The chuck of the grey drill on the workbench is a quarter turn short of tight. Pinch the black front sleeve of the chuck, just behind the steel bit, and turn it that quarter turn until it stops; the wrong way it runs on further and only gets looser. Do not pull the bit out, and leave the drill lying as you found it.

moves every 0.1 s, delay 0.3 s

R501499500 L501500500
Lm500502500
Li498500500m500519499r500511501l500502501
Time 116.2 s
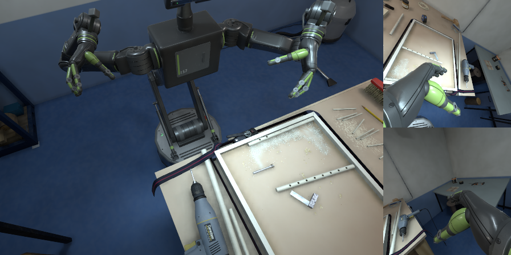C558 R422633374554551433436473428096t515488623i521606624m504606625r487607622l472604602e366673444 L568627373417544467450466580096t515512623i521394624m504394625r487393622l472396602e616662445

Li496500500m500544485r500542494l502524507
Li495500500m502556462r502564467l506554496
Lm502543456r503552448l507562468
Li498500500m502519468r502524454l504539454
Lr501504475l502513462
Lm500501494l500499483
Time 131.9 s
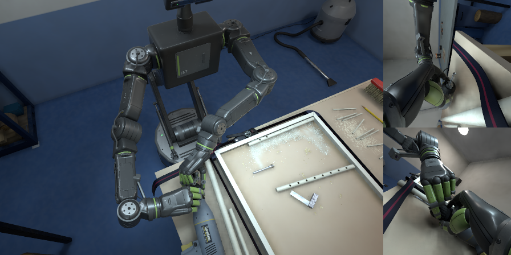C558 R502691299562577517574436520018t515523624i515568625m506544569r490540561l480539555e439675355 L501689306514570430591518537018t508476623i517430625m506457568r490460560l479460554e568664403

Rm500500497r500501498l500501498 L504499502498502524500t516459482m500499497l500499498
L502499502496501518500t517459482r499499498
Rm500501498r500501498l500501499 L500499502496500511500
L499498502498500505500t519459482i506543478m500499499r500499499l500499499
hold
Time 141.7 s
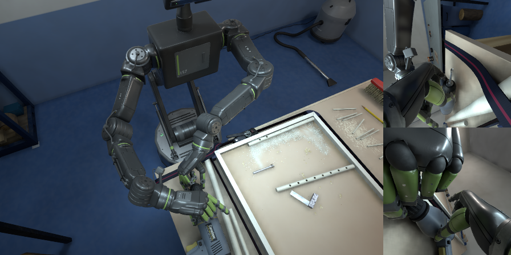C558 R512682282552574457585451519067t514492624i515603625m506543574r490540566l479539559e430679357 L501689306530564429595490531018t517475624i514429625m506455563r490457556l478458551e562654402

hold
hold
Rt506512503
hold
hold
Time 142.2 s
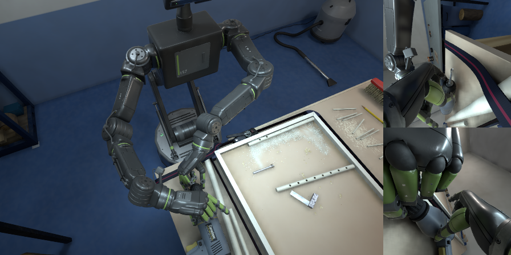C558 R512682282552574457585451519067t515492624i515603625m506543574r490540566l479539559e430679357 L501689306530564429595490531018t516475624i514429625m506455563r490457556l478458551e562654402

hold
R499498502503497499500t503505502i500490501 L500500502t500469489i506531489
R492494501506495498500t501501501i500485501 L499500502499500499500t500491498i502510498
R485491503509493498500t500499500 L499500501498500499500t500501500i498499500
R480489507510491498500i501490500 L499498501497500499500t500503500i496497500e498505499
R479492512511490498500t499500500i500501500 Lt501505500i498494500m500500501e498509498
R482498517512490498500t500513502i501490500m500500499r500500499l500500499 L499500500498500499500t500512499i499487499m500501505r500501502l500501501
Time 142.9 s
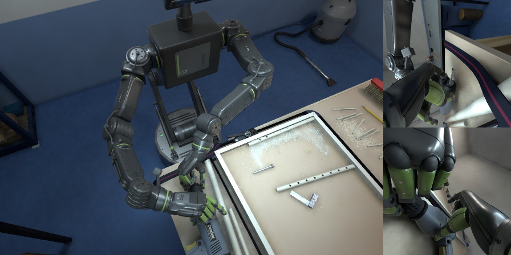C558 R510681282555575464584449520059t516493625i515591626m506543574r490540566l479539559e432676356 L501689306531563429594490532020t516476624i518428626m506455563r490457556l478458551e561654402

R486503520512490498500t500504500i500496500m500500501r501500500l500500501 L499499500t500512500i500492500m500502507r500502506l501502505
R492509522511490499500t500509499i500497499r500500501 L501499501t499507500i500498500m500502508r500502505l500502504
R499512522510490499500t499505499i499499500m500500501r500500501l500500501 L502498502t499500500m500500506r500503505
R504515519510491499500t500508499i500498500 Li500502500r500502503l501501503
R506515514509493499500t500510500r500500499 Lt500497500r500501503l501501503
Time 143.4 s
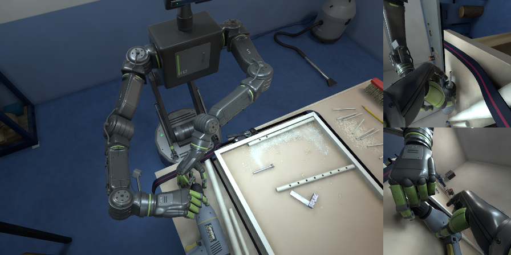C558 R500681290562578491578441523048t516500626i515581626m506543574r490540566l479539559e433673355 L500689306532560427594489532038t516489624i515417625m506456569r490459560l478460554e561656401

R507514510507494500500t500511500i501488499m500500499l500500499 Lm500500501
R506510507505495500500t501527496i503472493m500500497r500500497l501500497 Ll500500502
R505506505503497500500t499500500i500501500m499500500r499500500l501500500 Lr500499501
Rt500497500i499510501m500500501r500500501l500500501 Lr500499501
R501502503t499493500i498514501 Lr500499501
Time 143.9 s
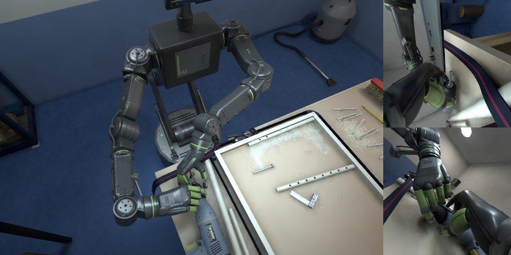C558 R502689298563577513573436524031t515513625i516574625m506543574r490540566l478539560e441674355 L501689306532560427594489532034t515487624i515420625m506456574r490461564l479462558e561656401

Rt500497500i499507500 Ll500500501
Rt500499500i500501500 Lr500500501
hold
Rt500501500
hold
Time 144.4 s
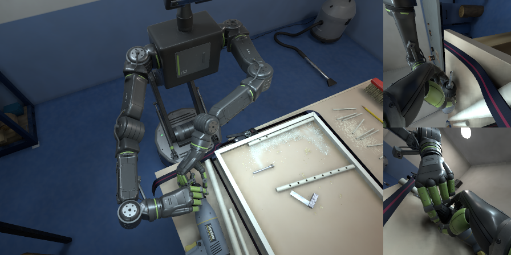C558 R503690299563577515573436524035t515513624i515581625m506543574r490540566l478539560e442673355 L501689306532560427594489532034t515487624i515420625m506456574r490460566l479461560e561656401

L502498502
hold
hold
L500499502
hold
hold
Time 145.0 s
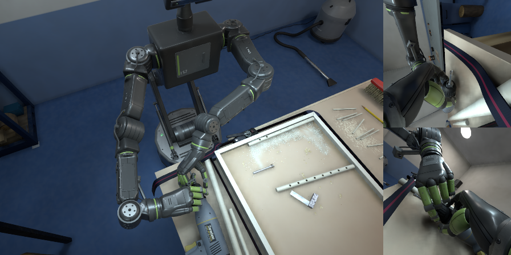C558 R503690299562577515573436524033t515514624i515580625m506543574r490540566l478539560e442673355 L501689306532560427594489532034t515487624i515420625m506456574r490460566l478461560e562656401

hold
Rt500503500i500496500 Lt500496500i500504500
R500498504500501500500t500505500i500495500 L501499502500501500500t500495500i500505500
R500498505500502500500i500495500 Li500505500
Rt500504500i500495500 L500499502500501500500t500496500i500505500
R500498504t500504500i500495500 Lt500496500i500505500
R501498503i500495500 Li500505500
Rt499500500i500495500 Lt500496500i500505500
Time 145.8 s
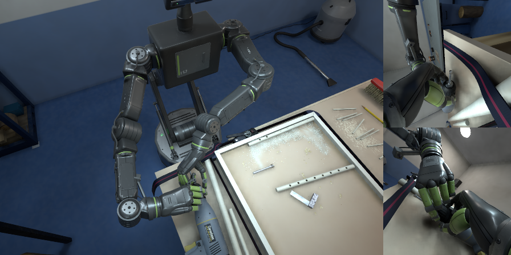C558 R503690299563577514573436523026t515518624i515575625m506543574r490540566l478539560e438676355 L501689306531560427594489531027t515482624i515425625m506456574r490460566l478461560e562656402

Rt500498500i500495500 L501498502500500502500t500501500i500505500
Rt501507499i501493499r500500499l501500499 L501498502499499508500t500492499i501508499r500500499l500499499
Rt502525494i503477493m500500497r500500497l501500498 L502498502498497515500t502475493i504524492m500500498r500500497l501499498
Rt504540485i506464483l501500497 L503498502498495520500t504459485i506537483m500500497l501500497
Rt504543482i507459479m500500497r500500497 L503498502499495522500t506457482i506540480m500500497r500500497l501500497
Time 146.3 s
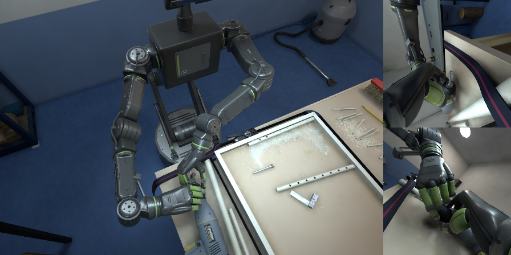C558 R503690300563576514573436523022t515519624i515569626m507543574r490540566l479539560e438677355 L501689306528562426595494531022t515480624i515430626m506456574r490460566l478461560e563657402

Rt505543482i508458478m500500497r500500497l501500497 L502497502501496523500t508456481i505541479m500500497r500500497e511533504
Rm500500497r500500497 L502497501502498524500t511457482i506541479m500500497r500500497l501500498e508540505
Rm500500497r500500497l500500498 L502497501500500524500m500500497r500500497l500500498e506543507
Rm500500497r500500497l500500498 L503497502498501523500t514458482m500500497r500500497l500500498e503545509
L503497502496501520500e499543510
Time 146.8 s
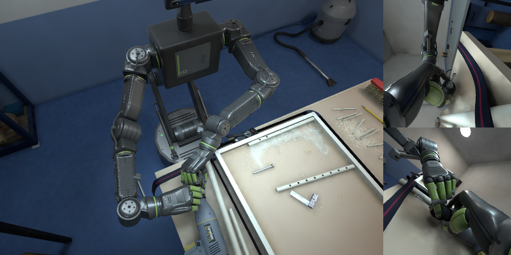C558 R503690300562577514573436523018t515523624i515569625m507543570r490540562l479539556e438677355 L501689306508569428587531539018t509477623i517431625m506456569r490460561l479461556e571672404

Rt504540483i508456477m500500497r500501497l500501498 L502496502495500516500t514458481m500500497r500499497l500499498
L501496502496499509500
R500499503t504538484m500500497l500501498 L501496502498500504500t515458482m500500497l500499498
hold
Rm500501498r499501499l500501499 Lt515458481i506540480m500499498r499499499l500499499
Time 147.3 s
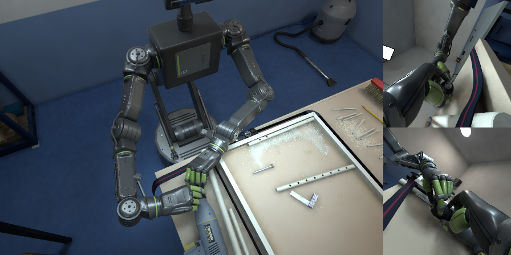C558 R503690299562577514574436523017t516526623i515571625m507544565r491541558l479540553e438676355 L502689306487565425574557536017t509476623i517432625m506456565r491460557l479460553e571690408

Rt502529490i505464486 Lt512467489i504532487m500499499
Rt500510497i501487497m500500501r500501500 Lt504488498i501511497m500500501r500499500
Rt500499500i500501500r501499501l500499501 Lt499501500i500499500r501501501l500501501
Rt499497500i499503500 Lt499502499i500497500
Rt500495500i500504500 L501498501500499501500t500504499i500495500
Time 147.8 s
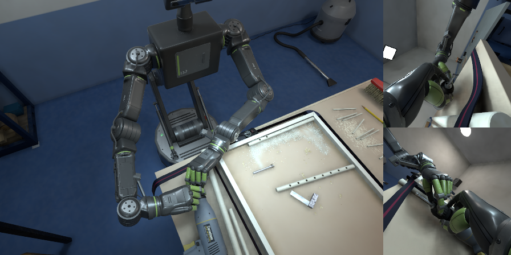C558 R503690299562577514574437523018t516526623i516572626m507544563r490541557l478541551e438677355 L501689307486565425574557536019t511477624i516432625m506455563r490459556l478459551e572690409

Rt499486500i500512499m500499504r500499502l501499503 Lt502512499i499485500m500501504r500501502l500500503
Rt499485500i500508499m500500506r499501505l501499504 Lt504512500i499488500m500500506r499499505l500500503
Rt499489501i500505500m500500506r499500505l500499503 Lt505508501i499493500m500501507r499500505
Rt500498500m500500506r499499503l500500502 Lt503500501i499499500m500500506r499501504l501502503
Rr500499503l500500502 Lt501497501r500501503l501502503
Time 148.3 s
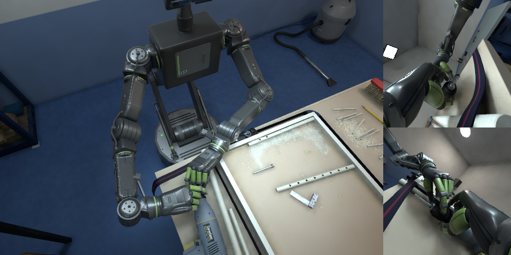C558 R503690300563577514573436523035t515513624i515582625m507543568r491540560l479539554e438677355 L502689306486564425573558536037t512490623i516419625m506457567r491460559l478460554e572690409

R500498502t500503500r500500502 L500499503m500499503r500500502l501501503
R498495502r500501503 L501496505t500498500r500500502
R495490502m500501501l500500502 L502491508r500499502
R490482503 L503484514l500500501
R486476505 L504478520
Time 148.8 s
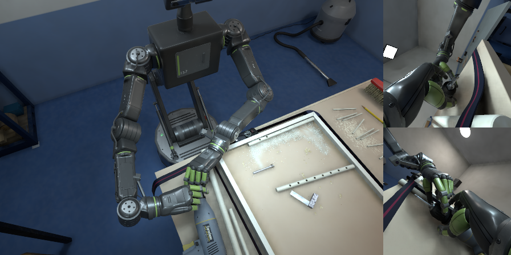C558 R502690300563576514573436523037t515511624i515583626m507543573r490540565l479539558e438677355 L502688307486565425573558536037t515489625i515418625m506456574r490460565l479461558e572690409

R483472509e481493502 L505474524
R481470512e477493503 L506472526
R479470514 L506471527
R480471514 L506472527
R483474513 L506475524
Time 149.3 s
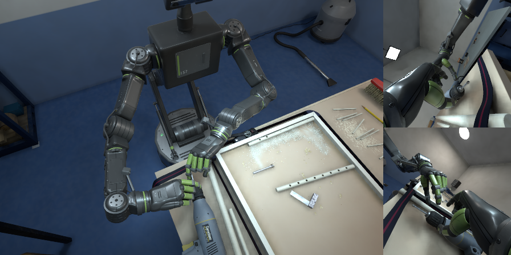C558 R494677302563577514573436523037t515512624i515583626m507544574r490540566l478539559e429673356 L504677317486564425573558536037t515489624i515418625m506456574r490460566l479461559e577690411

R485477511 L506478521
R489483509 L504483516
R492487506 L503488511e500500500
L502493506
R499497502
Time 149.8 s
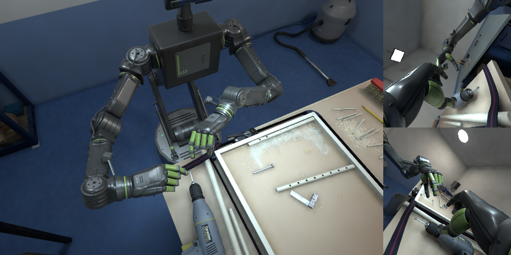C558 R485665307563577514573436523037t515512624i515583626m507544574r490540566l478539559e420671358 L507665329486564425573558536037t515489624i515418625m506456574r490460566l479461559e582687413

L500499502
hold
hold
hold
R501499501 L500499501
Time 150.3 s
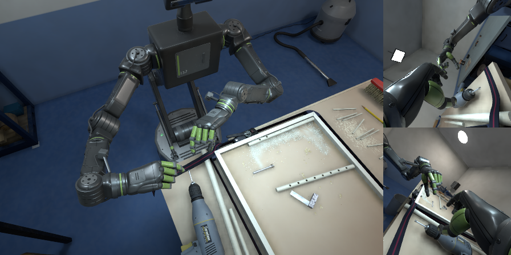C558 R484663308563577514573436523037t515512624i515583626m507544574r490540566l478539559e420671358 L507663330486564425573558536037t515489624i515418625m506456574r490460566l479461559e582687413

R502499501
L500499501
hold
hold
hold
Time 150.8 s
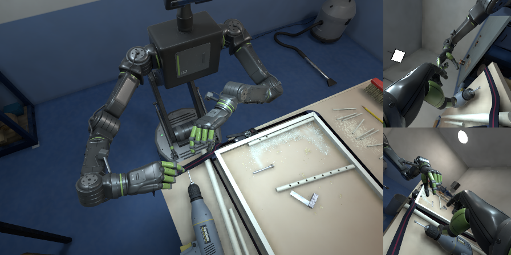C558 R484663307563577514573436523037t515512624i515583626m507544574r490540566l478539559e420671358 L507664330486565425573558536037t515489624i515418625m506456574r490460566l479461559e582687413

hold
hold
hold
hold
hold
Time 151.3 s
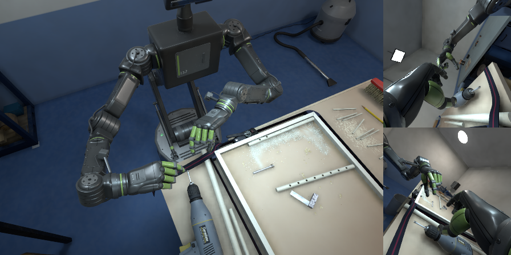C558 R484663307563577514573436523037t515512624i515583626m507544574r490540566l478539559e420671358 L506664330486565425573558536037t515489624i515418625m506456574r490460566l479461559e582687413

hold
hold
hold
hold
hold
hold
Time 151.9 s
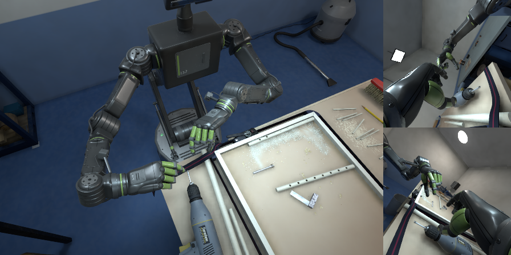C558 R484663307563577514573436523037t515512624i515583626m507544574r490540566l478539559e420671358 L507664330486564425573558536037t515489624i515418625m506456574r490460566l479461559e582687413

hold
hold
hold
hold
hold
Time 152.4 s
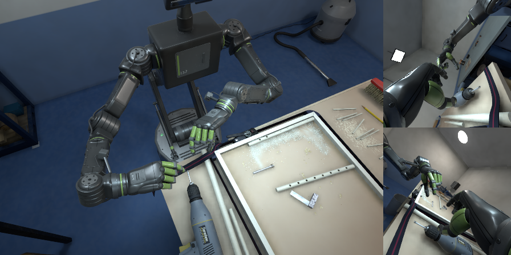C558 R484663307563577514573436523037t515512624i515583626m507544574r490540566l478539559e420671358 L507664330486564425573558536037t515489624i515418625m506456574r490460566l479461559e582687413

hold
hold
hold
hold
hold
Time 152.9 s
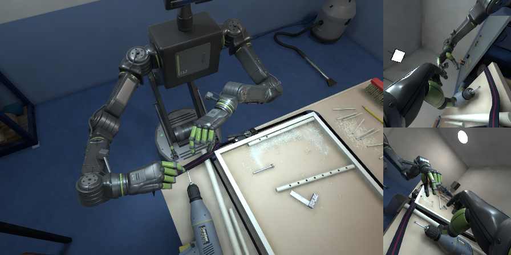C558 R484663307563577514573436523037t515512624i515583626m507544574r490540566l478539559e420671358 L507664330486565425573558536037t515489624i515418625m506456574r490460566l479461559e582687413

hold
hold
hold
hold
hold
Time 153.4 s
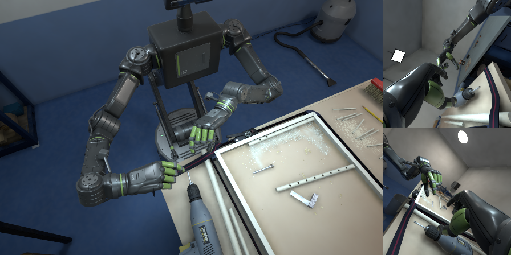C558 R484663307563577514573436523037t515512624i515583626m507544574r490540566l478539559e420671358 L507664330486564425573558536037t515489624i515418625m506456574r490460566l479461559e582687413

done
